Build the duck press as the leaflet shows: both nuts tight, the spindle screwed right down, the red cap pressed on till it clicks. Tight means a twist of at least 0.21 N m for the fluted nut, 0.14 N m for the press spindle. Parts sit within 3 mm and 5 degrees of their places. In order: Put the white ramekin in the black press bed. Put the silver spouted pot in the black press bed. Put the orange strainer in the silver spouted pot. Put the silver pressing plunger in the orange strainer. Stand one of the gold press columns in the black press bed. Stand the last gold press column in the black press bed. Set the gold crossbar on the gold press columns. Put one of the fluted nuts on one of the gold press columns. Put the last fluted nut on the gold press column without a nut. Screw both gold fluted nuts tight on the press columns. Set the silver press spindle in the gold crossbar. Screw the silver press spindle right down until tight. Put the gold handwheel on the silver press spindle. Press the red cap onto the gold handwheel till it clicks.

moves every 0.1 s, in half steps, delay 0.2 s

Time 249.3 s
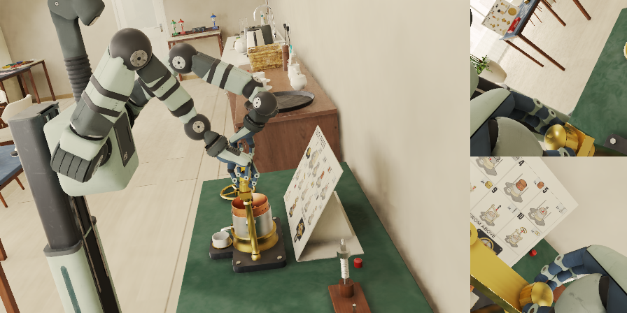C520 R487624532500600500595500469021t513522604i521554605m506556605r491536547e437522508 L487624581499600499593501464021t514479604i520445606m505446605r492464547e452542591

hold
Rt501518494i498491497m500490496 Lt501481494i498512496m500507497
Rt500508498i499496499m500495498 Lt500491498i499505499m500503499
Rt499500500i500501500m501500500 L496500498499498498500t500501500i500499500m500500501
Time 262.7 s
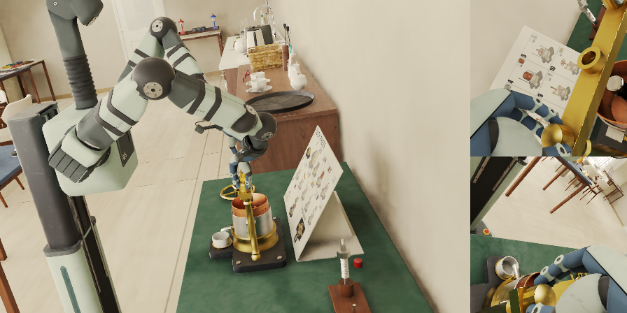C520 R486624531499600500452500588018t509524604i520552604m508557606r491536547e447536481 L486625582500600501419499559019t513475604i522444605m503443605r492464547e436526636

R506498498499602498500t508540478i495483493m495475487 L501500497498602501500m497520491
R506498498499604498500t509540477i493488495m495474486 L499500498498604501500
R508500497498604497500 L499500498500604500500
R511500495498602497500 L501500497501604502500
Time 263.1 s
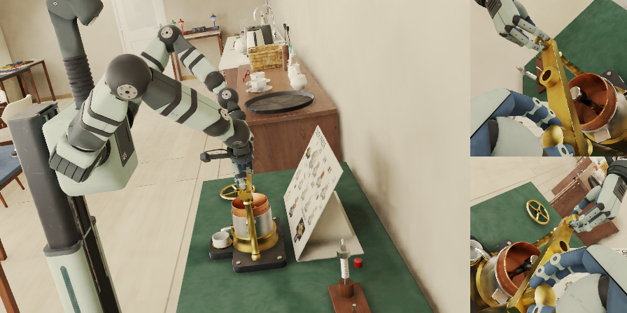C520 R485624532499600500536500593016t509524604i523548604m507558606r491536546e437531473 L486625582501600500493500600018t517475604i519445605m504444604r492464547e441533638

R509500492501574497500i495487494 L501498497501576502500t499461477
R508500490501534497500 L499498498501532502500
L498498497t497462478
hold
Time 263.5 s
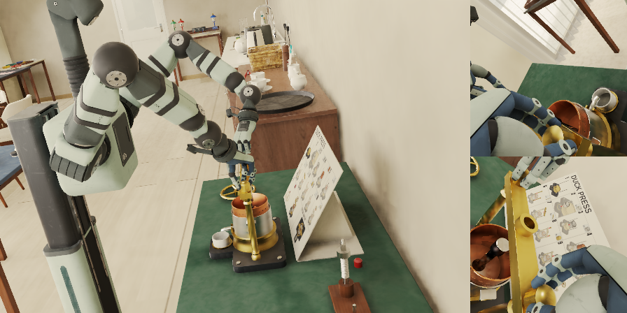C520 R485624532500600502578499562016t510524604i522548604m505558606r491536546e435526477 L487625582500600499545500589017t519474604i519445605m502445604r492464547e448537630

Rt509539477 Lt496462478m502518491
hold
L499498496500502500500t495462478
L500498493
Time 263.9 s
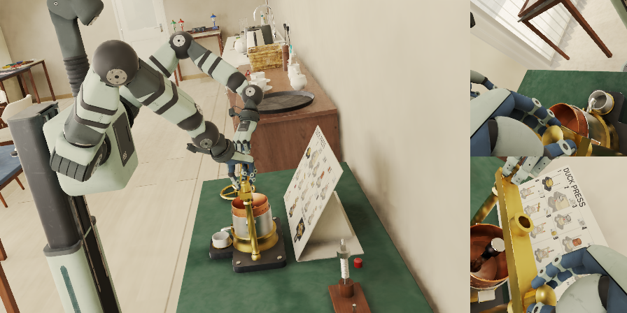C520 R485624532500600502578499562016t511524604i522548604m505558606r491536546e435525478 L487625582500600500545500589017t519475604i519445605m503445604r492464547e448536630

Rt510539477i495486493m498473485
Lt494461478i498519492m501518491
hold
hold
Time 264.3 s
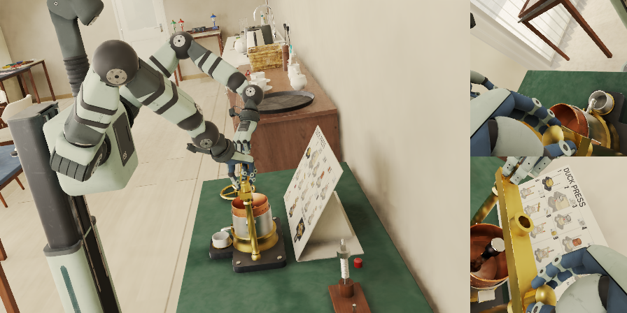C520 R485624532500600501578499562016t512524604i523548604m506557606r491536546e435525477 L487625582500600499545501589018t519475604i519445605m504445605r492464547e448537630

L500498493502540499500t494461477i498518493m498517492
L502498492502572499500
L502498489500552500500
L502498489500520500500m499519491
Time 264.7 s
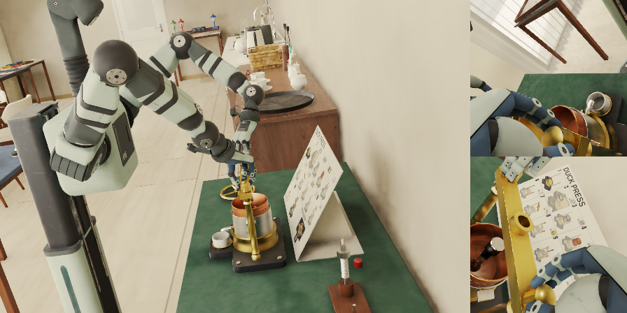C520 R485624532500600501578499562015t513524604i523547604m507557606r491536546e435526477 L486625582500600500567500574019t515476604i518445604m505443605r492464547e451538624

hold
hold
R506500491497500499500t505522492i496492497m498485494
R506500491497498499500t500499500i500499500m500499500 Lt494461477m500519490
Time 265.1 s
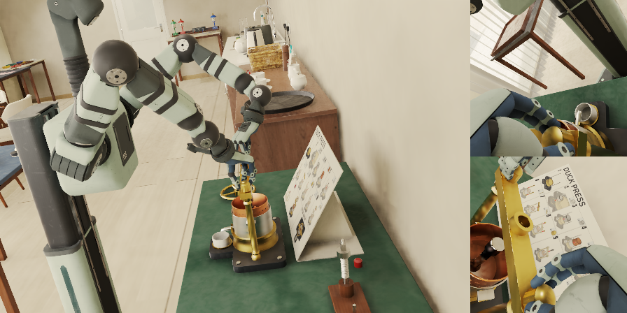C520 R485624532500600501578499562015t513524604i523547604m507557606r491536546e435526477 L486625582500600500572500569019t516475604i518445604m504444605r492464547e452539622

R505500489499492498500i500501500m501500500
R505500489499482498500m501501500
R503500491499462498500t500501500i499501500e506520474
R503502491500442500500t500500499m500501500
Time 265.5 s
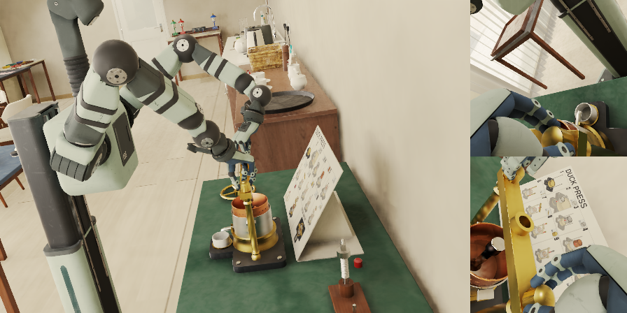C520 R486624532500600500575500566020t513522604i524549604m507559606r491536546e435526476 L486625582499600500572500569019t516476604i518445604m505444605r492464547e452539622

R503502491500432500500t499497499i500504499m500505499
R502500492499434498500t498493500i498511500m499508499r500499504 L500498490499504498500
R501500494500458500500t498490500i496516500m499509499
Rt499493500i496515500m499506500r500499504
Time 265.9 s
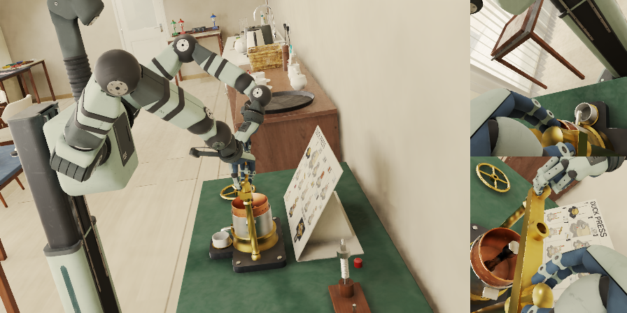C520 R486624531500600500541500591027t514519604i525554604m507562606r491536547e437531472 L486625582499600500572500569019t516476604i518445604m505444605r492464547e452539622

Rt500497500i497506500m499502500r500499504
Rm499499500r500499504
Ri500498501m500498500r500499504
Rm500498500
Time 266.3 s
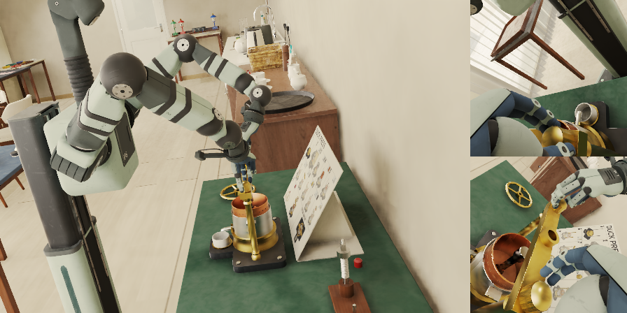C520 R486624531500600500529500596045t512511604i520568604m505569605r491535552e438531472 L486625582500600500573500569019t516476604i518445604m505444605r492464547e452539622

R498500494
hold
R498500494
hold
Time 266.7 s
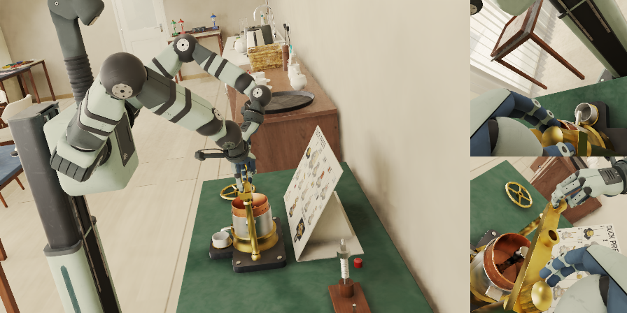C520 R486624531500600500529500596043t512511604i520567605m505567605r491534555e438531472 L486625582500600500573500569019t516476604i518445604m505444605r492464547e452539622

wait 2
Rt500503500i500496500m500497500
Rt500505500i500495500m500495500
Ri500495500m500495500
Rt500504500i500494500m500495500
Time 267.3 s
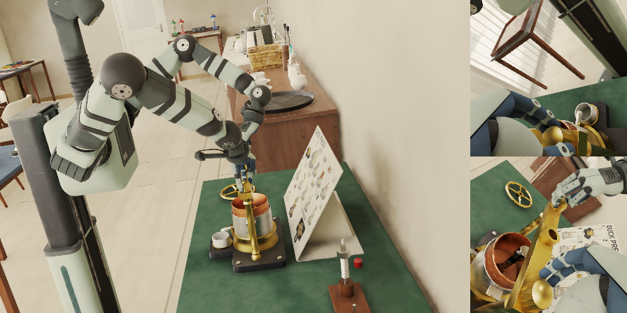C520 R486624531500600500529500596040t513513604i520565605m505565605r491534555e438532472 L486625582500600500573500569019t516476604i518445604m505444605r492464547e452539622

Rt500503500i500495500m500495500
Rt500503500i500494500m500495500
Rt500503501i499500500m500501500
Rt500503501m500501500
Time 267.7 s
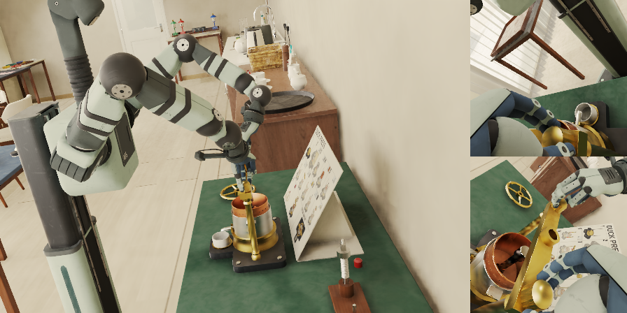C520 R486624531500600500529500596030t513517604i520559606m505560605r491534555e438531472 L486625582500600500573500569019t516476604i518445604m505444605r492464547e452539622

Rt500504500
Rt500506500
Rt500506500
Rt500501499i500498499m500499499
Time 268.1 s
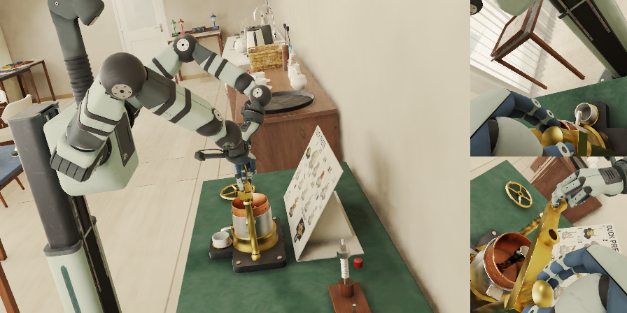C520 R486624531500600500529500596026t513522605i520560606m505561606r491534555e438532472 L486625582500600500573500569019t516476604i518445604m505444605r492464547e452539622

Rt501516495i499489498m500490497r500500499
Rt504532485i498481494m499483493r500500497
Rt506541476i498476491m499478490
Rm499481491
R498498497500514500500m499480491r500500498 L500498490499512498500
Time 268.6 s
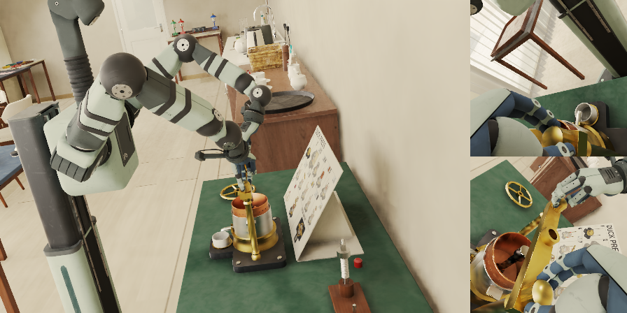C520 R486624531500600500530500596021t513525604i521558605m505558605r491534553e438532472 L486625582499600500573500569019t516476604i518445604m505444605r492464547e452539622

R501498497499540498500i494480492m500479490r500500498 L500498490499532498500
R502498499501544497500r500500498 L500498490500534500500
R503498498502524499500r500500498 L500498490500520500500
hold
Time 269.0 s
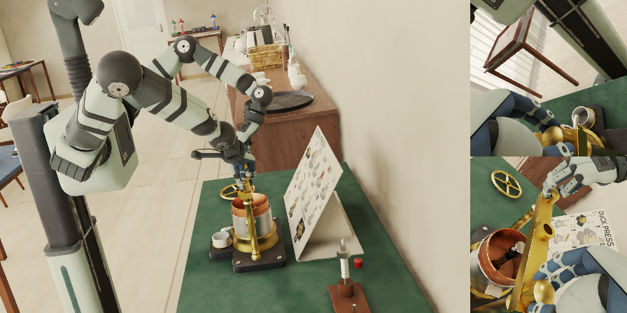C520 R486624531500600500549500587018t508526603i524555605m504558605r491534551e436530472 L487625582500600500582500557019t517476604i518445604m505444605r492464547e453540618

Rt512538477i493480492m499477490r500501498
hold
R505498497499520498500
R508498494499552498500t512539476i497478491m506481490r500501499
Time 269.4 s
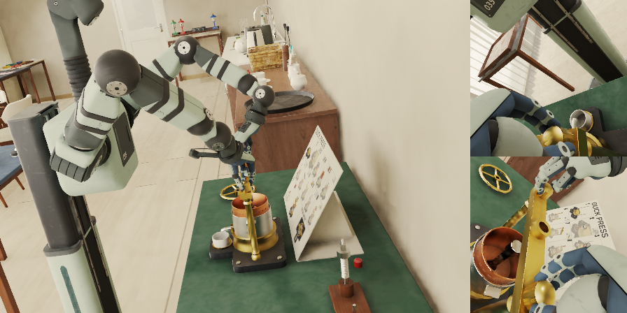C520 R485624531499600500551500586018t509526604i520556605m498556604r491535549e436530472 L487625582500600500583500556019t517476604i518445604m505444605r492464547e453540618

R508498494499556498500
R509498492501530497500
hold
Rm501482491r500501499
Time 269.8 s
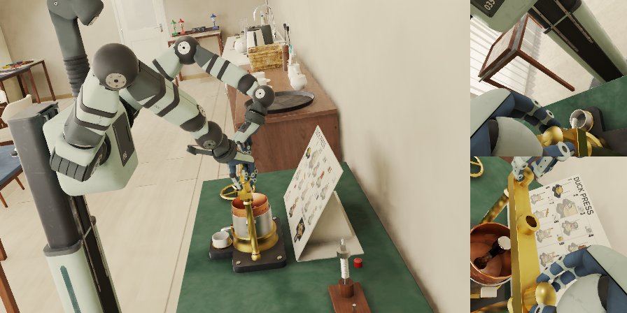C520 R486624531500600500573500568019t509525604i516558605m503556604r491536548e435527475 L487625582499600500583501555019t517476604i518445604m505444605r492464547e453540618

hold
R501498497500518500500 L500498490499518498500
R501498497500544500500 L499498491499544498500
R501500497500560500500 L499498491501560497500
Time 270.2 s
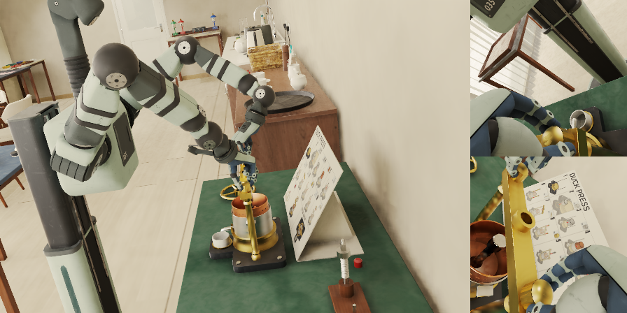C520 R486624531500600500577500564020t510525604i516558605m505556604r491537547e435526476 L487625582499600500586501552019t518476604i518445605m505444605r492464547e454540617

R501500497499564498500 L500498490502566499500
R501498494499552498500t516540476m499482492 L500498490500554500500
Rt519540476 L499498491500528500500
R497498507503506501500t516536477m500490496
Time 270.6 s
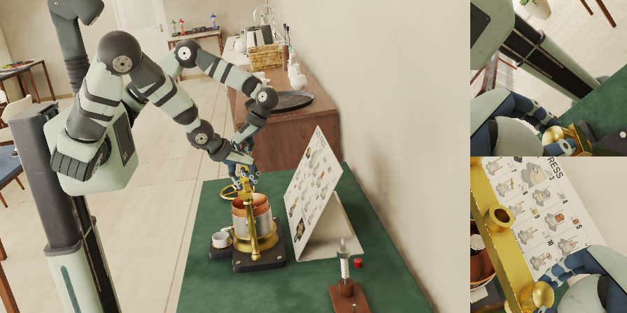C520 R487625530500600499596500526012t506529602i515556605m504550602r491537547e434521490 L487625582499600500599501513017t523474603i517444605m505445604r492464547e455542605

Ri502477491m501494498
R498494518502498499500t509533480i503478492m500494498
Ri502477491m500493497 Lt487463477i500520492m500517492
R492498520501508502500i499478491m500490495 L498496494496516498500
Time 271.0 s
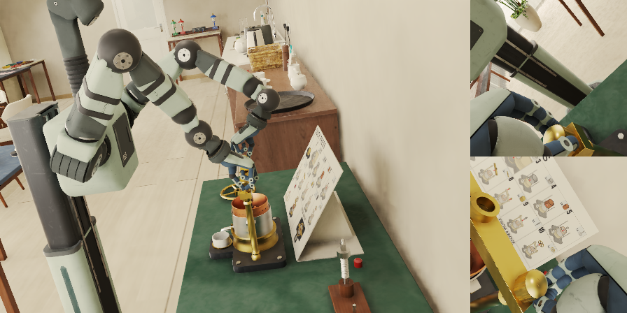C520 R487625528501600499597499522000t511541599i517552604m505544600r491537547e434521491 L487625581499600501599501510016t524474603i517444605m505445604r492464547e455542605

R483498521504528502500t506523484i498481491m500487494 L497496495498536497500
R483496521504530502500 L497496495498538497500t495464479
R484498516t505514490i497479491m501494498 L497496488499522498500
R486500512501500502500i497478490m500496499
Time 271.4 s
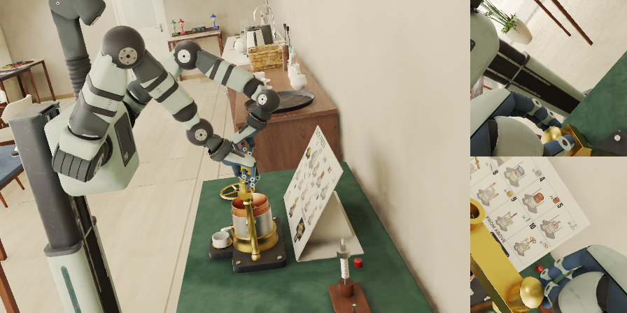C520 R488624529501600499600499505000t513553593i519550605m504537597r491537547e434519499 L487625583499600500600501493012t523470602i519447604m508444604r492464547e454541600

R485502510t504513490i496477489m500495497 Lt492473483i498518492m497519490
Rt504515489i495477489m500494497
R483496511502494503500t502510493i495480491m500497499r500499501 Lt496486494i500509497m497510496
R485486510502488503500t500490504i498494497m501510504r500498503 Lt501509504i501498501m499498501
